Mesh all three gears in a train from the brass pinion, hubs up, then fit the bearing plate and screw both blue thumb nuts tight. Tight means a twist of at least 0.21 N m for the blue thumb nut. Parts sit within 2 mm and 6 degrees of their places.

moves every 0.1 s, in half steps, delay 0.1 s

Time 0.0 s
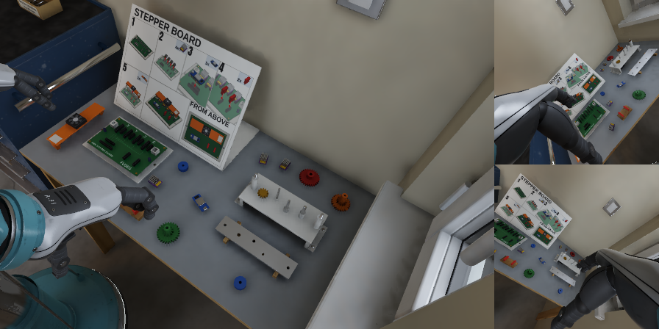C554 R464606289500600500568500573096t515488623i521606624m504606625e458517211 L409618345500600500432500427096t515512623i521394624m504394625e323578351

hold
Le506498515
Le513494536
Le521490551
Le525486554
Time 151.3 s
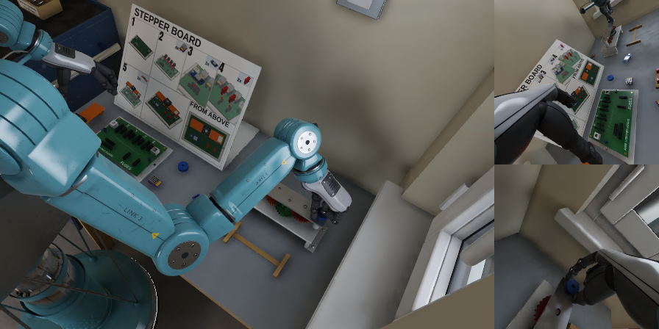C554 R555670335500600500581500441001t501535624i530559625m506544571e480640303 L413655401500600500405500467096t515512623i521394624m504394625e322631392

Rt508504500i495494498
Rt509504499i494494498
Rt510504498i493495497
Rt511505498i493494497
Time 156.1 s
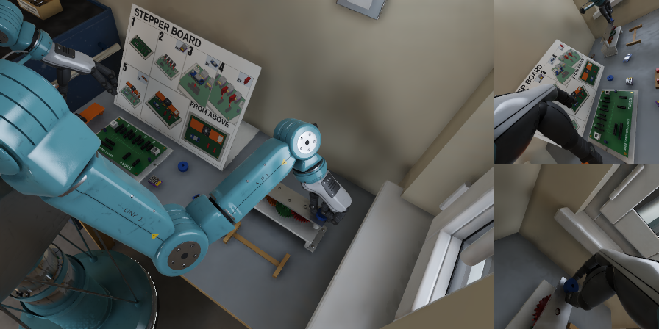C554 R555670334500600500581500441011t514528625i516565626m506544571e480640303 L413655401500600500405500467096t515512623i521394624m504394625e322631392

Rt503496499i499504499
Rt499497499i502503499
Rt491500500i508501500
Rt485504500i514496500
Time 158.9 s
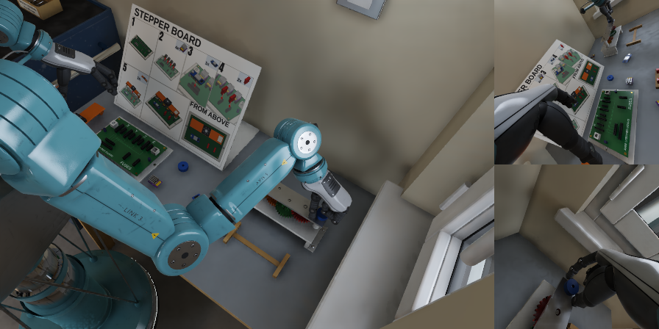C554 R555670334500600500581500441004t499533624i531560626m506544571e480640303 L413655401500600500405500467096t515512623i521394624m504394625e322631392

Rt508505499i495493498
Rt508504499
Rt509504500i495494498
Rt510504499i494495497
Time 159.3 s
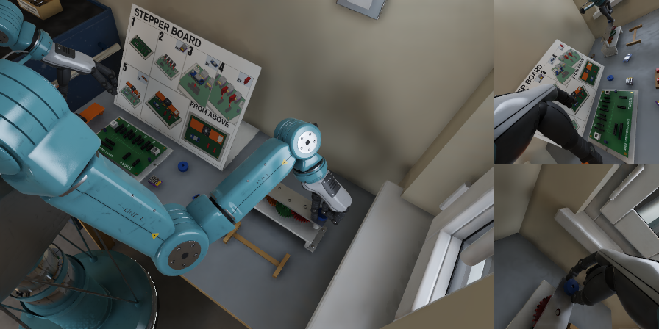C554 R555671334500600500581500441003t502534624i528559626m506544571e480640303 L413655401500600500405500467096t515512623i521394624m504394625e322631392

Rt511505498i493495497
Rt512506498i493494497
Rt511507498i493493498
Rt511508498i494492498
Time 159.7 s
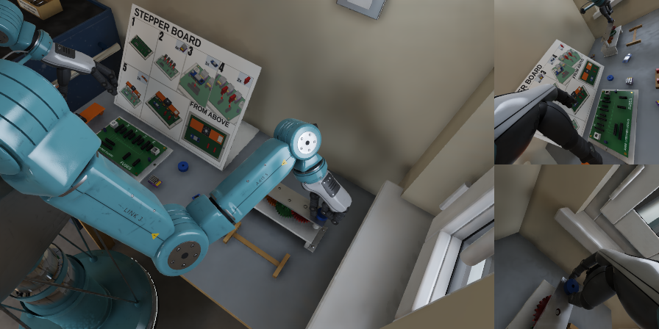C554 R555671334500600500581500441010t508529624i521563626m506544571e480640303 L413655401500600500405500467096t515512623i521394624m504394625e322631392

hold
Rt505500500i498501500
Rt503497500i499504500
Ri499505500
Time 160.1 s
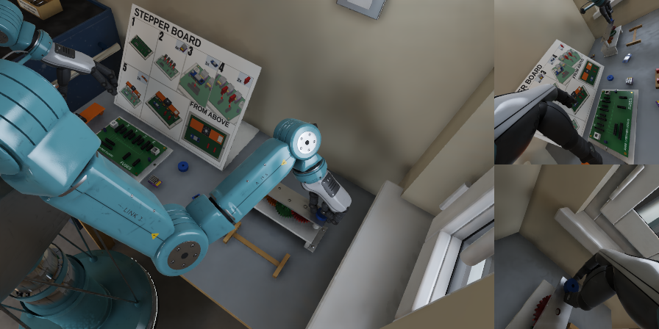C554 R555671334500600500581500441013t515526625i515565626m506544571e480640303 L413655401500600500405500467096t515512623i521394624m504394625e322631392

Rt497498499i503504499
Rt490501499i510500499
Rt484505500i515495500
Rt485507500i514493500
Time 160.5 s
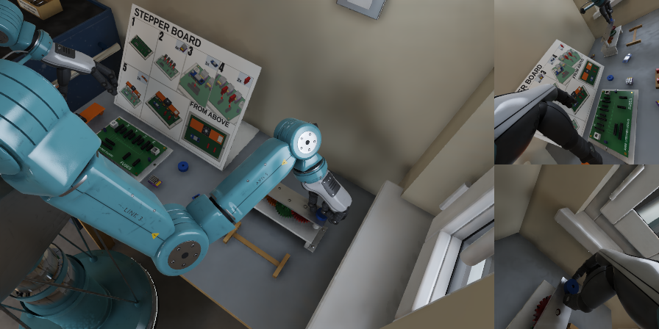C554 R555670334500600500581500441016t510525624i522569625m506544571e480640303 L413655401500600500405500467096t515512623i521394624m504394625e322631392

Rt492508500i507492500
Rt501509499i499491499
Rt507510499i494490498
Rt509507500
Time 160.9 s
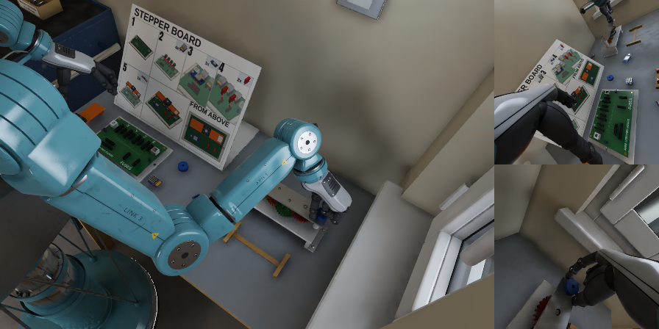C554 R555670334500600500581500441003t500534624i531559625m506544571e480640303 L413655401500600500405500467096t515512623i521394624m504394625e322631392

Ri495494498
Rt508505499i495494498
Rt509505499i494494498
Rt511505498i494495497
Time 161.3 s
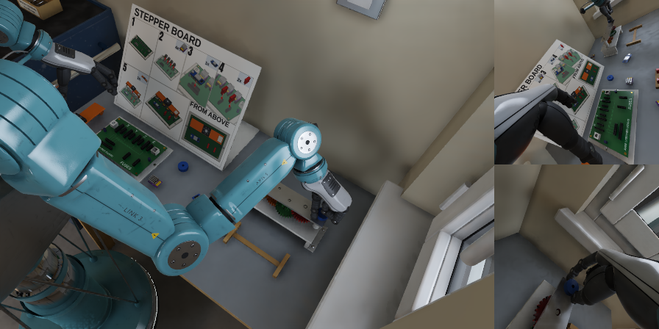C554 R555670334500600500581500441004t502533624i527560626m506544571e480640303 L413655401500600500405500467096t515512623i521394624m504394625e322631392

Rt512506498i493494497
Rt512507498i493494497
Rt512508498i494492498
Ri496492498
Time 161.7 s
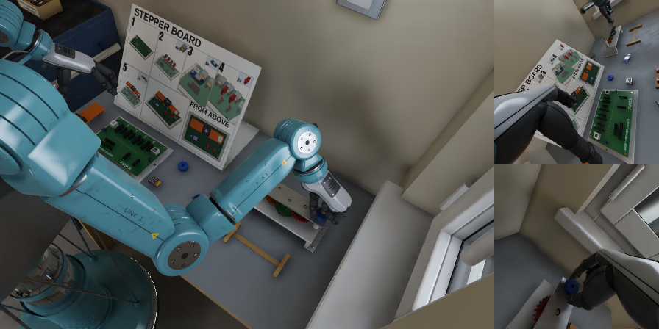C554 R555671334500600500581500441011t509528624i519564626m506544571e480640303 L413655401500600500405500467096t515512623i521394624m504394625e322631392

Rt506500499i497500500
Rt504498500i498503500
Rt503496500i499505500
Rt501498500i501504500
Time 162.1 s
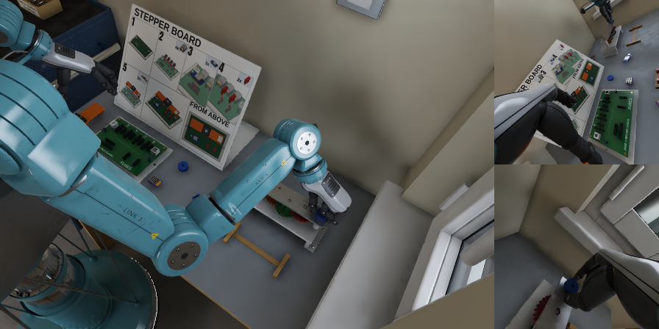C554 R555671334500600500581500441015t515525624i515567626m507544571e480640303 L413655401500600500405500467096t515512623i521394624m504394625e322631392

Rt493500500i507501500
Rt486504500i513497500
Rt483507500i515493500
Rt489508499i510492499
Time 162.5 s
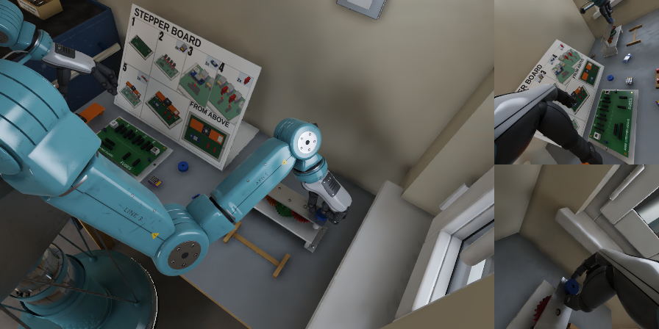C554 R555670334500600500581500441015t506525625i525567626m506544571e480640303 L413655401500600500405500467096t515512623i521394624m504394625e322631392

Rt498509499i502492499
Rt505510499i496491498
Rt508510499i494490498
Rt508506500i495493498
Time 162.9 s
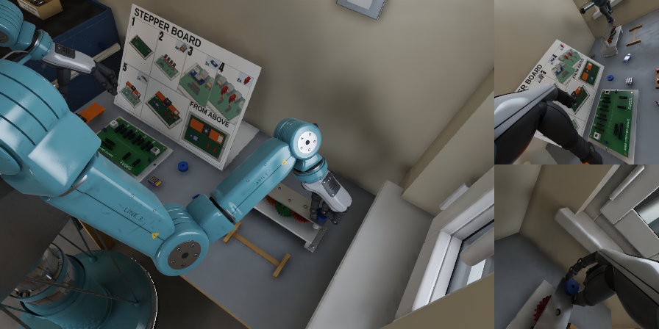C554 R555670334500600500581500441003t500534624i530560625m506544571e480640303 L413655401500600500405500467096t515512623i521394624m504394625e322631392

Rt508505500i495493498
Rt509504500i494494498
Rt511505499i494494498
Rt512505498i493494497
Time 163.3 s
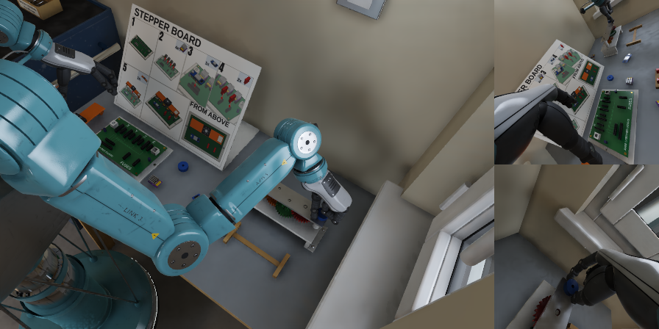C554 R555670334500600500581500441005t502532624i527561626m506544571e480640303 L413655401500600500405500467096t515512623i521394624m504394625e322631392

Rt512506498i493493497
Rt512507498i493492497
Rt511508498i495492498
hold
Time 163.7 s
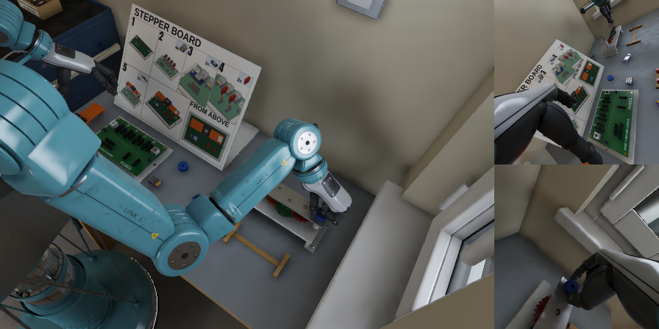C554 R555671334500600500581500441011t511528625i518565626m506544571e480640303 L413655401500600500405500467096t515512623i521394624m504394625e322631392

Rt505499500i498501500
Rt503496500i499504500
hold
Rt496498499i504503499
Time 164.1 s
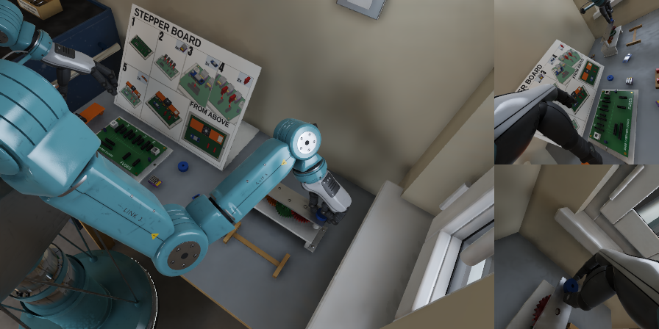C554 R555671334500600500581500441016t516525625i515568626m507544571e480640303 L413655401500600500405500467096t515512623i521394624m504394625e322631392

Rt488501499i511499499
Rt483506500i515495500
Rt485508500i513493500
Rt494509500i505492500
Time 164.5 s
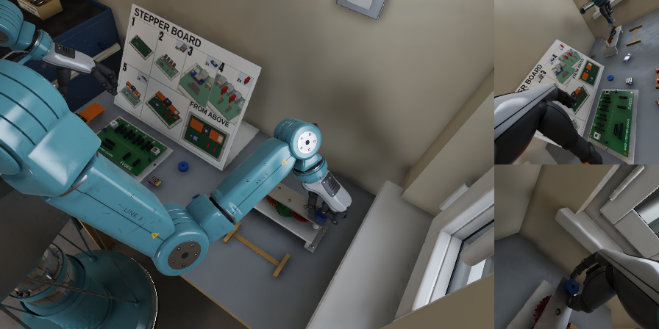C554 R555671334500600500581500441013t502527625i528566626m506544571e480640303 L413655401500600500405500467096t515512623i521394624m504394625e322631392

Rt503510499i498491498
Rt508510499i494490498
Rt509506500
hold
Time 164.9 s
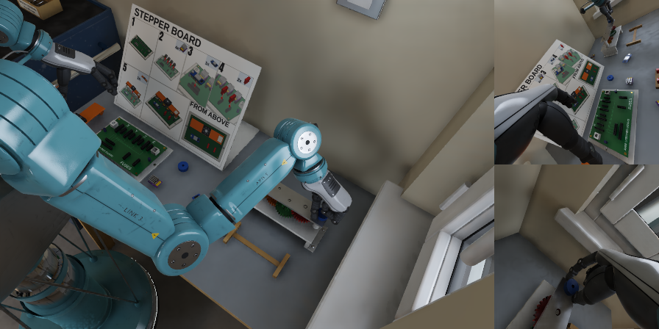C554 R555671334500600500581500441001t501535624i529559625m506544571e480640303 L413655401500600500405500467096t515512623i521394624m504394625e322631392

Rt509504500i495494498
Rt509504499i494494498
Rt510504498i493494497
Rt511505498i493494497
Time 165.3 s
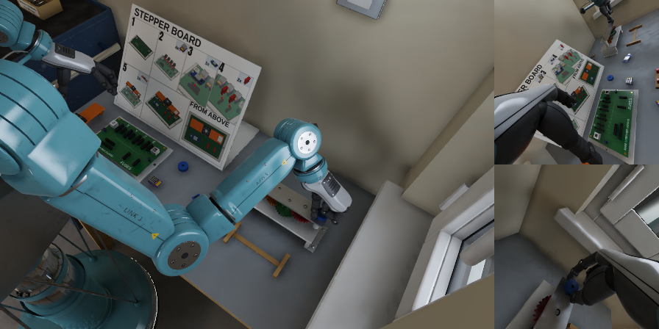C554 R555670334500600500581500441006t504532625i526562626m506544571e480640303 L413655401500600500405500467096t515512623i521394624m504394625e322631392

Rt512507497i493493497
Rt511508498i494493498
Rt509509498i496492498
Rt505500500i497501500
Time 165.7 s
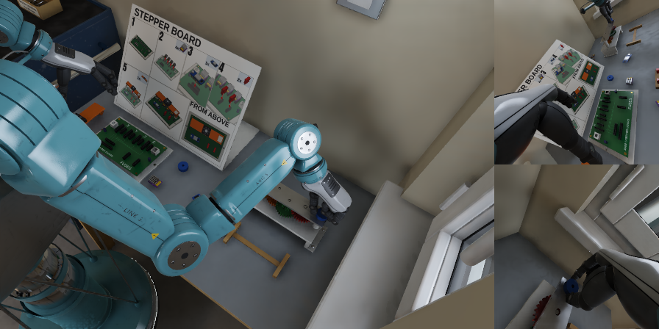C554 R555671334500600500581500441011t513528624i517564626m506544571e480640303 L413655401500600500405500467096t515512623i521394624m504394625e322631392

Rt503497500i498504500
Rt503496500i499505500
Rt499497500i502504500
Rt491500500i509501500
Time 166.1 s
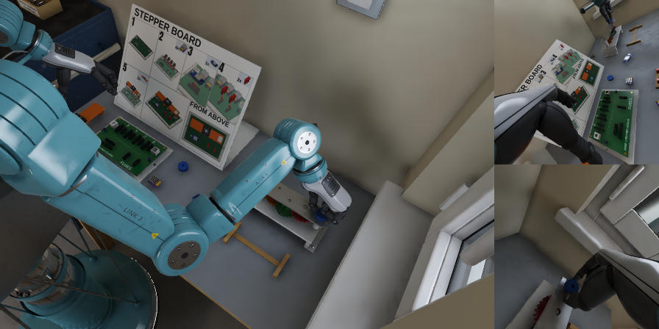C554 R555670335500600500581500441017t517524625i515569626m507544571e480640303 L413655401500600500405500467096t515512623i521394624m504394625e322631392

Rt484504500i514496500
Rt484508499i515492499
Rt490509499i508492499
Rt500509499i501491499
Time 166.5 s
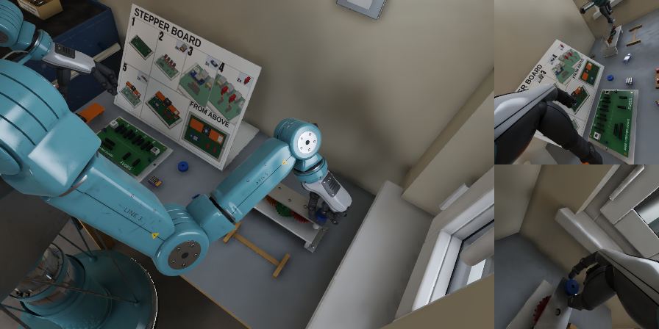C554 R555670334500600500581500441010t500529624i531564626m506544571e480640303 L413655401500600500405500467096t515512623i521394624m504394625e322631392

Rt506510500i495490499
Rt508509499i494491498
Rt508505500i495494498
R500502500i495494498
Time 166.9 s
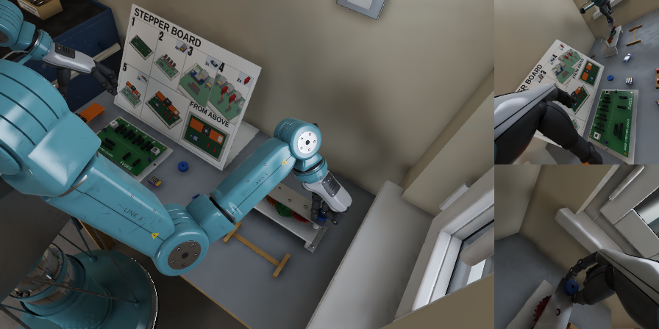C554 R555670334500600500581500441001t501535624i529559626m506544571e480640303 L413655401500600500405500467096t515512623i521394624m504394625e322631392

Rt509504499i494495497
Rt511504499i494495498
Rt512505498i493495497
Rt512506498i493494498
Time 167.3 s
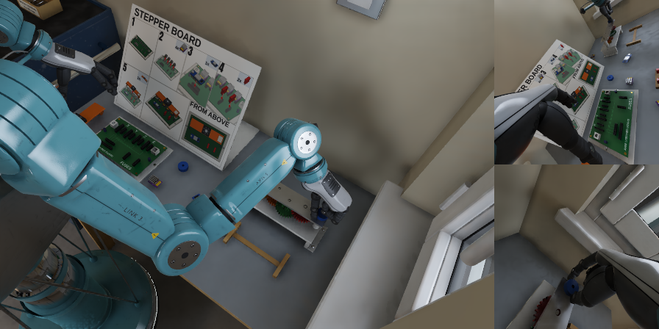C554 R555671334500600500581500441007t505531624i525562626m506544571e480640303 L413655401500600500405500467096t515512623i521394624m504394625e322631392

Rt511508498i493493498
Rt510509498
hold
Rt504499500i498502500
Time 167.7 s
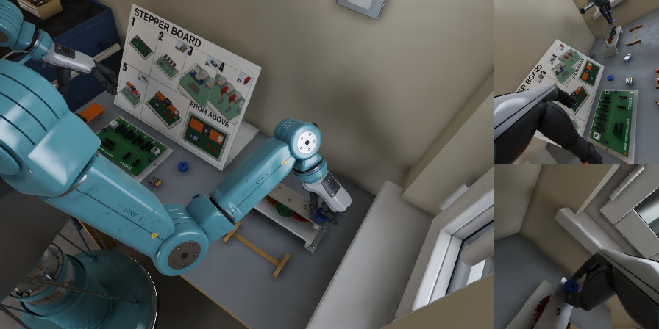C554 R555671334500600500581500441012t513527625i516565626m506544571e480640303 L413655401500600500405500467096t515512623i521394624m504394625e322631392

Rt503496499i498505499
Rt501497499i499505499
Rt495499500i506503500
Rt487503500i512498500
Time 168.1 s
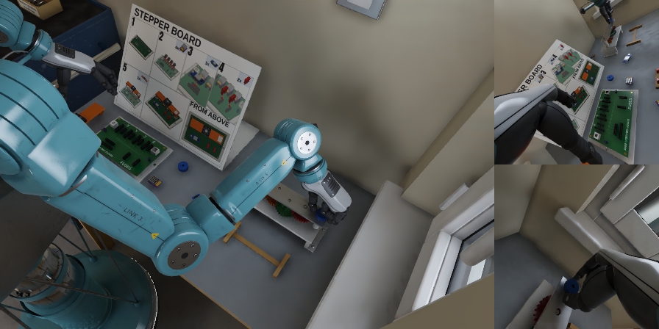C554 R555671334500600500581500441017t516524624i515568625m507544571e480640303 L413655401500600500405500467096t515512623i521394624m504394625e322631392

Rt484507500i516493500
Rt488508500i512492500
Rt496509500i504492500
Rt504510500i497491499
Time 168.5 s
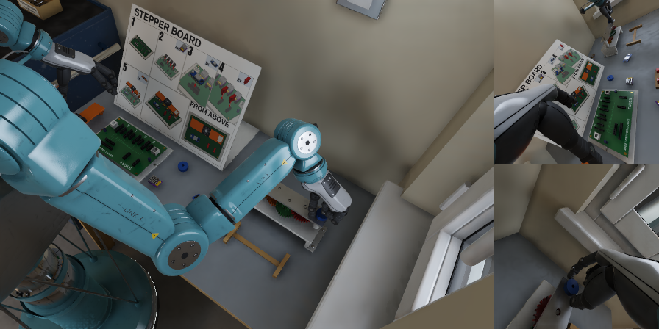C554 R555671334500600500581500441008t499530624i532563626m506544571e480640303 L413655401500600500405500467096t515512623i521394624m504394625e322631392

Rt508510499i494490498
Rt508506499i494493498
Rt508505499
Rt509505499i495494497
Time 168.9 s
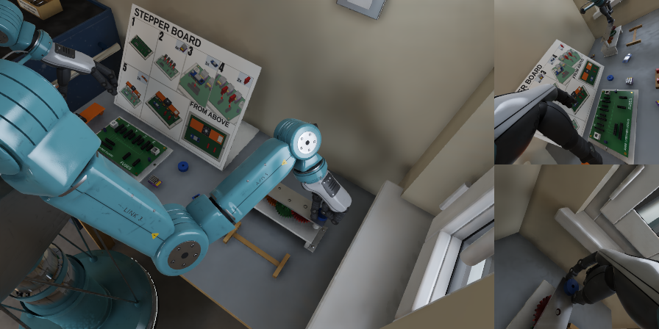C554 R555671334500600500581500441003t501534624i529559626m506544571e480640303 L413655401500600500405500467096t515512623i521394624m504394625e322631392

Rt510505499i494495497
Rt511505498i493495497
Rt512506498i493494498
Rt512507498i493493498
